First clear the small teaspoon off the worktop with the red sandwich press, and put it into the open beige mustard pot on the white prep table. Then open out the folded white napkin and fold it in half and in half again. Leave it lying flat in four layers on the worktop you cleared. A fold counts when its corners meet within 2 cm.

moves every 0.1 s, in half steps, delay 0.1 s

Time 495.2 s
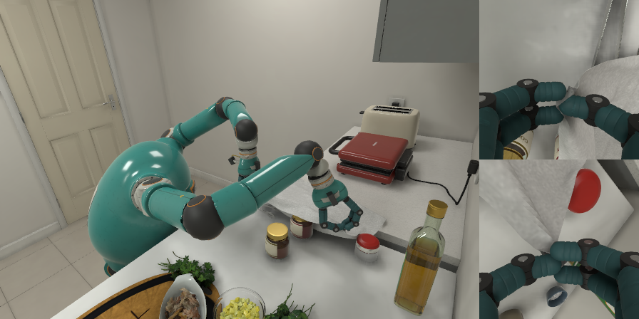C525 R566623395545588483589455505000t500493629i512501630m488503630e478588367 L504626450504600496563500578000t500509629i512497630m488497630e483569524

R542428542497494482500 L538432540492500492500
R544430543497494482500 L538434540492500492500
R542432542497494482500 L540432540493500490500
R542430540497492482500 L540432540493500490500
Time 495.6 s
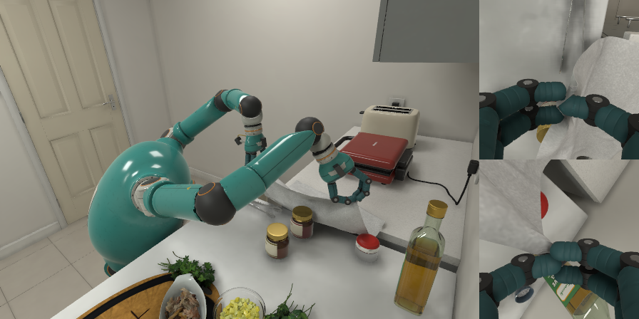C525 R576606404557580483582444510000t500493629i512501630m488503630e484585374 L513610458510599491563501578000t500509629i512497630m488497630e482564533

R542428540497492482500 L540432540495500490500
R542428542497494482500e516476541 L538430538493500490500
R540430540497494480500 L536428536491500489500
R538426536497492476500 L534428538491500487500
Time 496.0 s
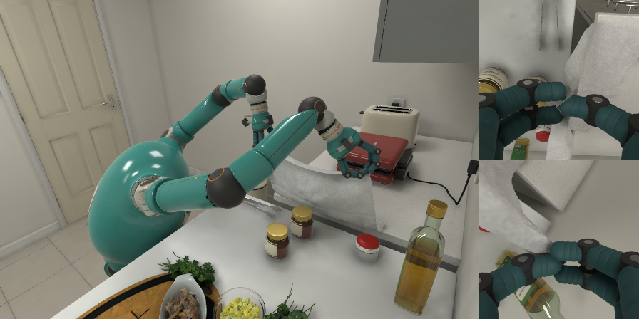C525 R585590413568572485573434516000t500493629i512501630m488503630e489580383 L521595467518597485563500578000t500509629i512497630m488497630e479560540

R536424534499490474500 L534426536491500485500
R536422534499488474500 L534422534491498483500
R536424534499490474500 L532422532491498483500
R534424532499490474500 L532424534491500483500
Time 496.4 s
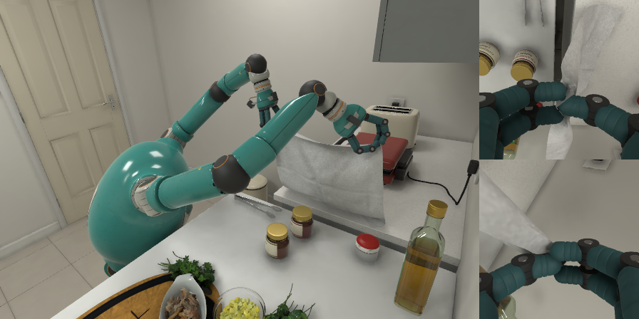C525 R594573421581558490559422521000t500493629i512501630m488503630e492576391 L529578475528594478563499578000t500509629i512497630m488497630e476556544

R534428530497490476500m500493496 L532428534489500483500
R529438526499492478500 L528438528491500485500
R521454521499494484500 L519454519495500490500
R512476509 L510476509
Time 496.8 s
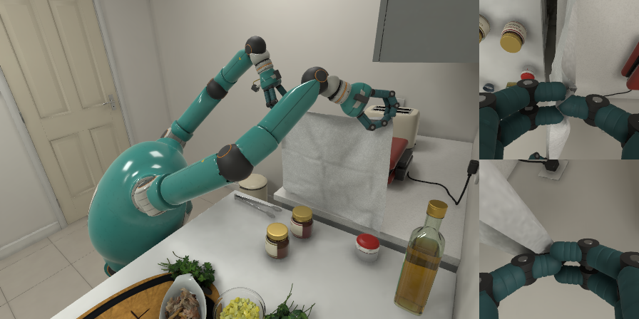C525 R601557428590543496542413525000t500493629i512501630m488503631e494573399 L536562482538588471563498578000t500509629i512497630m488497630e473553545

R504492502500498496500
hold
L500500500
hold
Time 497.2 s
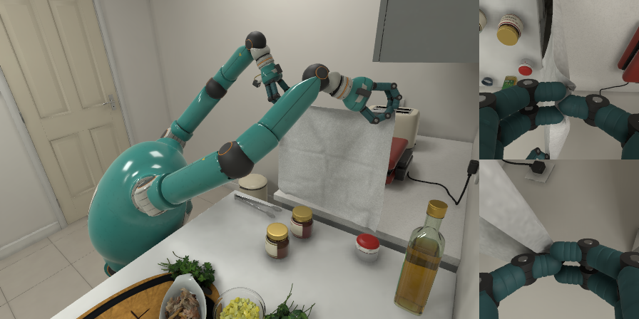C525 R603554429592539497538412526000t500493629i512501630m488503631e494572401 L537559483540587471563498578000t500509629i512497630m488497630e473552544

hold
hold
hold
hold
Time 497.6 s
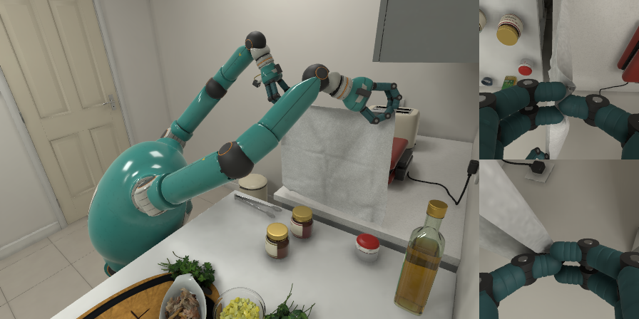C525 R603554429592539497538411526000t500493629i512501630m488503631e494572400 L537559483540587471562497578000t500509629i512497630m488497630e473552544

hold
hold
hold
hold
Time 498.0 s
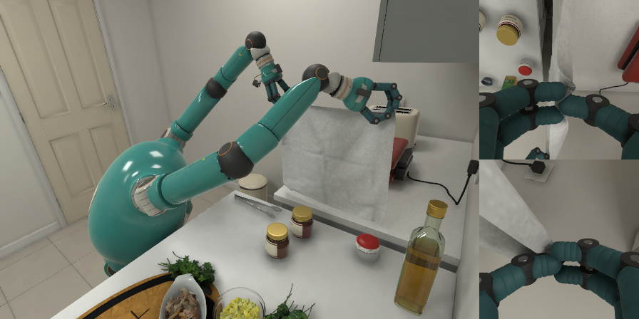C525 R603554429592539497538412526000t500493629i512501630m488503631e494572400 L537559483540587471562497578000t500509629i512497630m488497630e473552544

hold
hold
hold
hold
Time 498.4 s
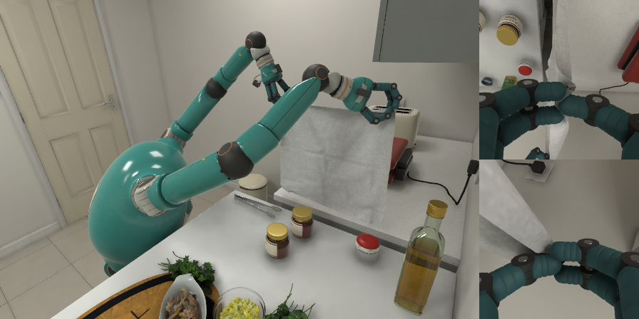C525 R603554429592539497538412526000t500493629i512501630m488503631e494572400 L537559483540587471562497578000t500509629i512497630m488497630e473552544

hold
hold
hold
hold
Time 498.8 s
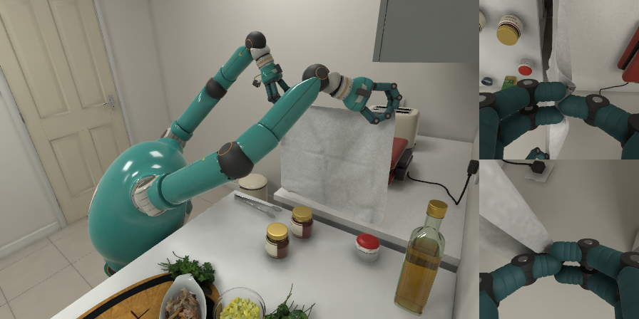C525 R603554429592539497538412526000t500493629i512501630m488503631e494572400 L537559483540587471562497578000t500509629i512497630m488497630e473552544

hold
hold
hold
Rt500507496
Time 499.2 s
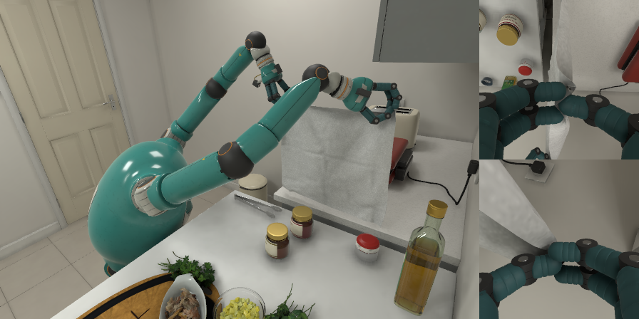C525 R603554429592539497538412526000t500493629i512500629m488503631e494572400 L537559483540587471562497578000t500509629i512497630m488497630e473552544

hold
Ri500497498
hold
hold
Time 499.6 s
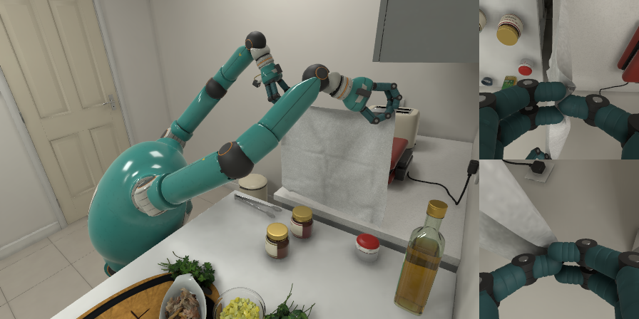C525 R603554429592539497538412526000t500494629i512499629m488503631e494572400 L537559483540587471562497578000t500509629i512497630m488497630e473552544

hold
hold
hold
hold
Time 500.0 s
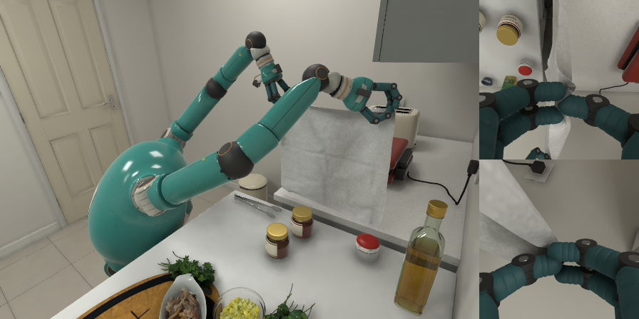C525 R603554429592539497538412526000t500494629i512499629m488503631e494572400 L537559483540587471562497578000t500509629i512497630m488497630e473552544

hold
hold
hold
hold
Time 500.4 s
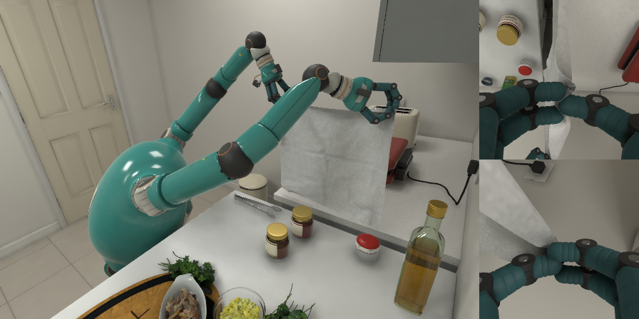C525 R603554429592539497538412526000t500494629i512499629m488503631e494572400 L537559483540587471562497578000t500509629i512497630m488497630e473552544

hold
hold
hold
hold
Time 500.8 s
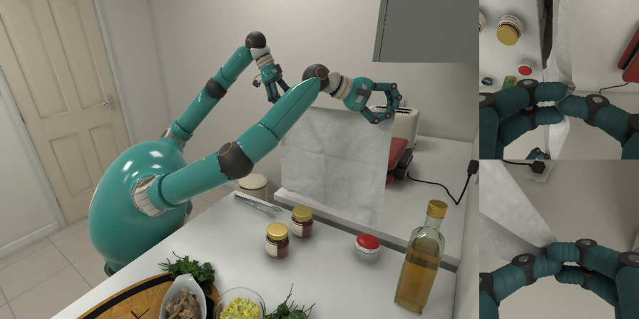C525 R603554429592539497538412526000t500494629i512499629m488503631e494572400 L537559483540587471562497578000t500509629i512497630m488497630e473552544

hold
hold
hold
hold
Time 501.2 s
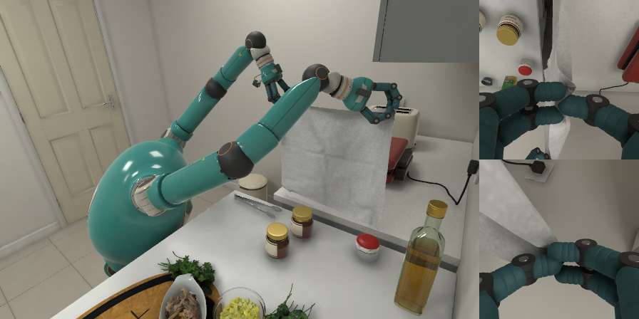C525 R603554429592539497538412526000t500494629i512499629m488503631e494572400 L537559483540587471562497578000t500509629i512497630m488497630e473552544

hold
hold
hold
hold
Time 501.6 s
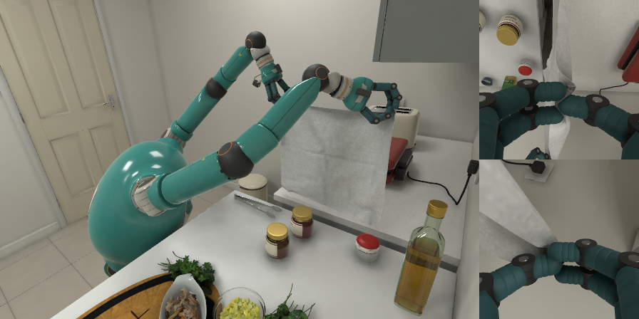C525 R603554429592539497538412526000t500494629i512499629m488503631e494572400 L537559483540587471562497578000t500509629i512497630m488497630e473552544

hold
hold
hold
hold
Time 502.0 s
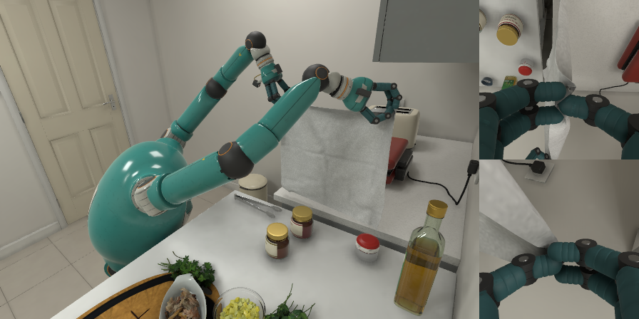C525 R603554429592539497538412526000t500494629i512499629m488503631e494572400 L537559483540587471562497578000t500509629i512497630m488497630e473552544

hold
hold
hold
hold
